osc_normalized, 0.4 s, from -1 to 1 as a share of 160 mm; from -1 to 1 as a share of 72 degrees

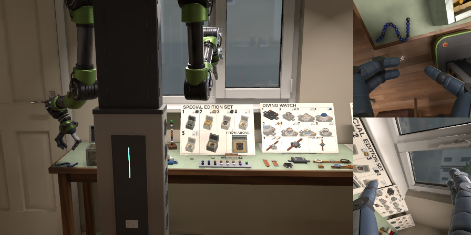R 565 -319 516, 91 -18 -36, 36 -8 93, 126, tips 0 -75 146, 12 74 147, -12 74 147. L 318 426 109, 2 3 -100, -32 -95 -3, 40, tips 0 29 129, 12 -28 130, -12 -28 131. Base. Camera -1401 -296 656, 97 10 -21, 10 -100 -2

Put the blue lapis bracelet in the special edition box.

[-0.008, 0.008, 0.006, 0.000, 0.000, 0.000, -1.00, 0.000, 0.000, 0.000, 0.000, 0.000, 0.000, 0.000, 0.000, 0.000, -0.005, 0.005, 0.000, 0.001, 0.000, 0.000, 0.37, 0.000, 0.000, 0.000, 0.000, 0.000, 0.000, 0.000, 0.000, 0.000, -0.152, 0.459, -0.109]
